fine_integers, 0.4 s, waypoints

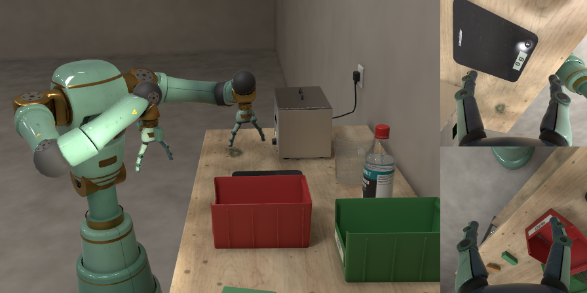R 357 -13 1095, 0 0 -100, 0 100 0, 83, tips 0 -49 96, 0 49 97. L 370 294 1063, 3 1 -100, -44 -90 -2, 83, tips 0 50 96, 0 -49 97. Camera 1273 -592 1562, -70 61 -38, 67 74 -5
35743,-1320,109454,6,-31400,45,8320,0,-4950,9645,0,4898,9687,37032,29384,106324,-30442,7087,-357,8320,0,4964,9637,0,-4934,9671

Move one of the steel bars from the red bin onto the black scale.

35713,-1302,109447,8,-31400,44,8320,0,-4950,9645,0,4898,9687,41328,25539,105948,-27515,14219,-667,8320,0,4964,9637,0,-4934,9671
